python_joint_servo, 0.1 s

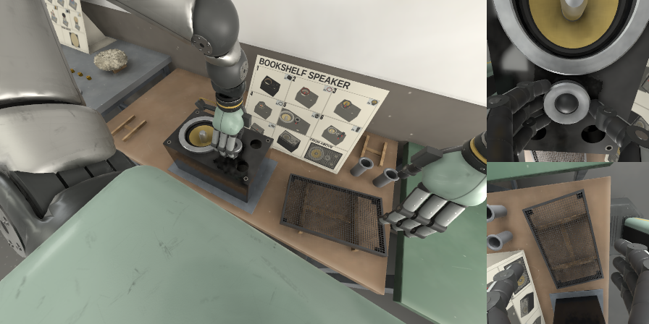R joints 140 40 -115 132 -72 33 -2, 390 -175 243, 0 0 -100, -100 -2 0, 111, tips 0 -65 145, 23 64 147, 0 64 147, -23 63 147. L joints -35 135 44 140 -61 22 -2, 369 230 171, 0 0 -100, 100 5 0, 52, tips 0 34 145, 23 -29 146, 0 -36 147, -23 -27 145. Torso joints 656. Base. Camera 112 36 588, 45 27 -85, 52 -85 0
right.servo_j([2.441, 0.701, -2.012, 2.307, -1.250, 0.572, -0.035])
right.gripper.move(0.111)
right.move_thumb(0.000, -0.065, 0.145)
right.move_index(0.023, 0.064, 0.147)
right.move_middle(0.000, 0.064, 0.147)
right.move_ring(-0.023, 0.063, 0.147)
left.servo_j([-0.615, 2.357, 0.775, 2.439, -1.072, 0.376, -0.031])
left.gripper.move(0.052)
left.move_thumb(0.000, 0.034, 0.145)
left.move_index(0.023, -0.029, 0.146)
left.move_middle(0.000, -0.036, 0.147)
left.move_ring(-0.023, -0.027, 0.145)
torso.move(0.656)
base.move(0.000, 0.000, 0.000)

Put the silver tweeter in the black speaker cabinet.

right.move_ring(-0.023, 0.064, 0.147)
left.servo_j([-0.615, 2.356, 0.776, 2.440, -1.072, 0.374, -0.030])
left.gripper.move(0.053)
left.move_thumb(0.000, 0.035, 0.145)
left.move_index(0.023, -0.030, 0.146)
left.move_middle(0.000, -0.037, 0.147)
left.move_ring(-0.023, -0.028, 0.145)
